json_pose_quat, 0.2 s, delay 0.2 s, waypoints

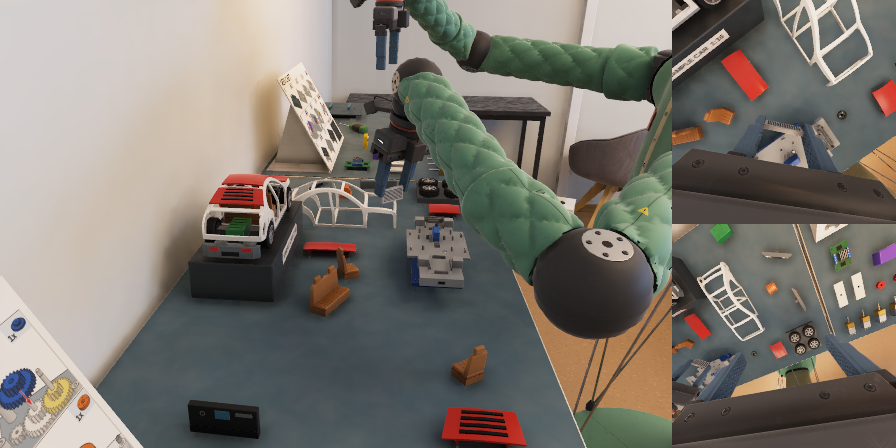R 739 -35 1187, 0 0 -100, 0 -100 0, 110. L 643 288 990, 21 -15 -97, -59 -81 0, 51. Camera 418 1312 1336, 29 -88 -38, -95 -32 1
{"right": {"position": [0.739, -0.035, 1.187], "rotation": [0.001, 1.000, 0.000, -0.001], "gripper": 0.110}, "left": {"position": [0.643, 0.288, 0.990], "rotation": [0.039, 0.943, -0.307, 0.122], "gripper": 0.051}}

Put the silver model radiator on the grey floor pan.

{"right": {"position": [0.739, -0.035, 1.188], "rotation": [0.001, 1.000, 0.000, 0.000]}, "left": {"position": [0.611, 0.257, 0.990], "rotation": [0.057, 0.888, -0.441, 0.115], "gripper": 0.041}}
